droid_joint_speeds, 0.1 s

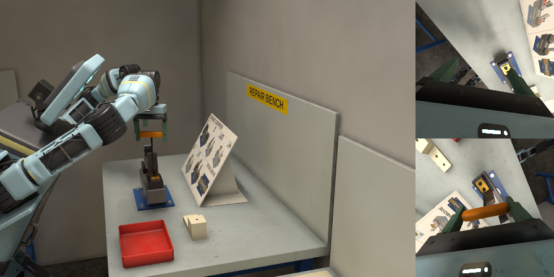R joints 149 -7 -85 62 -65 104 -4, 468 92 1133, -1 0 -100, -97 23 1, 89. L joints 164 70 -98 112 -62 115 -78, 382 372 1126, 1 0 -100, 82 -57 0, 110. Torso joints 365. Base. Camera 560 -1385 1546, 7 96 -28, 100 -8 -2

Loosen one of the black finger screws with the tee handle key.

[-0.15, 0.00, 0.24, 0.03, -0.25, 0.14, -2.18, 0.28, 0.00, 0.00, 0.00, 0.00, 0.00, 0.00, 0.00, 0.00, 0.000, 0.000, 0.000, 0.00]
